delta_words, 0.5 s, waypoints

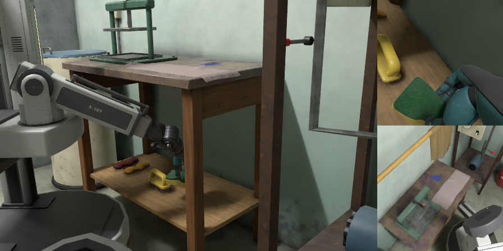R -44 628 1443, 1 100 0, 46 0 89, 38, tips 15 16 123, 21 70 123, 4 68 123, -13 63 120, -28 63 108. Camera 978, -1 28 96, 100 3 0

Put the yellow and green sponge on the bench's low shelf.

R down 70 close 15t501507499i500498500m500498499r500499499l500501500
